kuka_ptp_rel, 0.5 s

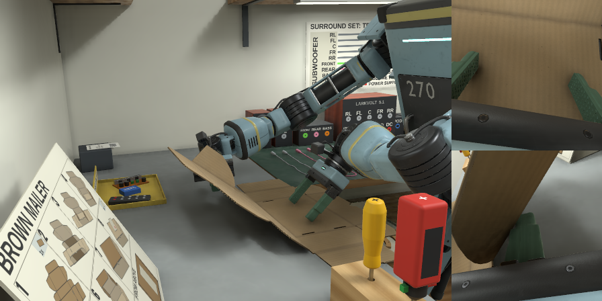R joints 62 31 -50 50 -43 67 -95, 590 -178 890, 18 96 -20, 97 -21 -10, 0. L joints 72 -1 -101 100 13 -95 100, 388 -94 838, 67 -5 -74, -8 -100 0, 110. Torso joints 478. Base. Camera 819 807 1230, -25 -94 -24, -96 26 -3

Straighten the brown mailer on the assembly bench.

R: PTP_REL {A1 -1.03, A2 2.92, A3 1.04, A4 5.80, A5 1.19, A6 3.84, A7 -1.03}
R: GRIP(0.2)
L: PTP_REL {A1 0.38, A2 -0.26, A3 -1.31, A4 0.30, A5 -1.53, A6 -0.53, A7 1.33}
